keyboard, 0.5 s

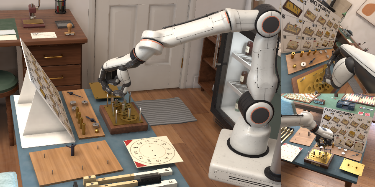R -57 799 1571, -5 100 3, -83 -6 55, 0, tips 24 52 155, 26 81 157, 9 62 96, -14 59 85, -30 57 77. Base. Camera 913, 3 45 89, 100 -7 0

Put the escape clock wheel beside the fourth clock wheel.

> d2 f8 w1 k1 j1
